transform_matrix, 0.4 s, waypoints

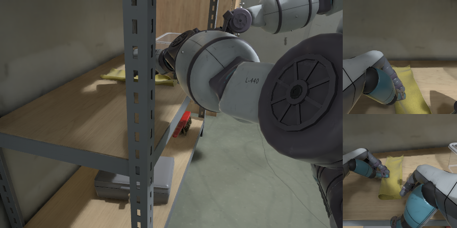R 528 -318 472, 8 59 -80, 97 -23 -7, 36, tips 21 19 153, 21 97 154, 9 55 93. L 657 -252 473, 27 -59 -76, -96 -14 -24, 0, tips 21 -48 154, 26 -63 155, 9 -55 81. Camera 359 517 757, 22 -86 -45, -96 -27 4
right matrix: 0.222 0.972 0.080 0.528 0.776 -0.226 0.588 -0.318 0.590 -0.068 -0.805 0.472; gripper: 0.036; thumb: 0.021 0.019 0.153; index: 0.021 0.097 0.154; middle: 0.009 0.055 0.093
left matrix: -0.037 -0.962 0.271 0.657 -0.794 -0.136 -0.593 -0.252 0.607 -0.237 -0.759 0.473; gripper: 0.000; thumb: 0.021 -0.048 0.154; index: 0.026 -0.063 0.155; middle: 0.009 -0.055 0.081

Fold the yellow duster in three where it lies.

right matrix: 0.223 0.972 0.079 0.527 0.776 -0.226 0.589 -0.322 0.590 -0.070 -0.804 0.481; thumb: 0.021 0.020 0.153
left matrix: -0.037 -0.962 0.272 0.657 -0.795 -0.136 -0.591 -0.252 0.605 -0.238 -0.760 0.470; thumb: 0.022 -0.056 0.152; index: 0.027 -0.056 0.153
